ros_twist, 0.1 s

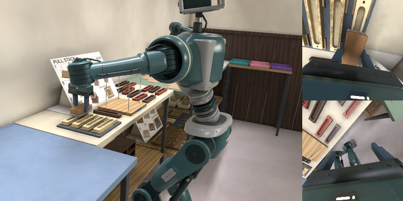R 292 -332 231, 1 -1 -100, -42 -91 1, 110. L 477 241 51, 0 0 -100, 99 14 0, 49. Base. Camera -401 1114 493, 47 -83 -30, -86 -51 6

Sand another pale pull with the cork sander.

right_twist: {linear: {x: 0.000, y: 0.000, z: 0.000}, angular: {x: 0.00, y: 0.00, z: 0.00}}
right_gripper: {position: 0.110}
left_twist: {linear: {x: -0.030, y: 0.196, z: 0.000}, angular: {x: 0.00, y: 0.00, z: 0.00}}
left_gripper: {position: 0.036}
cmd_vel: {linear: {x: 0.000, y: 0.000}, angular: {z: 0.00}}
